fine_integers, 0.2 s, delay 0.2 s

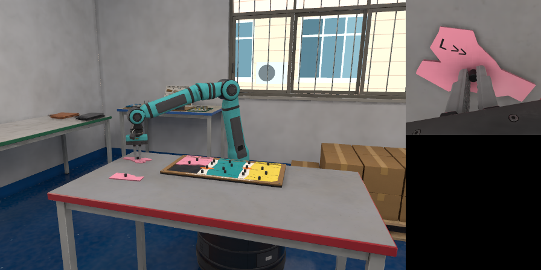R 478 -483 19, -1 0 -100, 50 -87 0, 11. Base. Camera 1852 340 477, -93 -31 -21, -31 95 0
47847,-48268,1886,30349,8110,-86,1087,0,0,0

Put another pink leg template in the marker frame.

47926,-47925,4914,30345,8110,-79,0,0,-1,0
